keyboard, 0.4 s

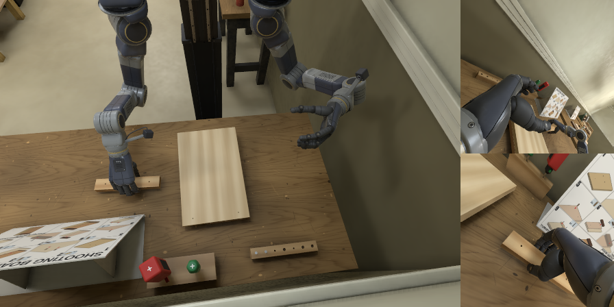R -309 791 291, 0 100 0, 13 0 -99, 33, tips 17 22 124, 22 71 125, 4 70 125, -12 69 122, -27 67 109. L 204 538 373, -99 0 -11, -11 -1 99, 79, tips 15 0 124, 21 -94 126, 4 -94 125, -12 -95 121, -28 -96 107. Base. Camera 819, 2 89 46, 100 -2 0

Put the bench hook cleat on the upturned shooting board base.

R> d9 r48 s2 i1 e2 l4 x14 L> a32 f2 s9 i4 x1
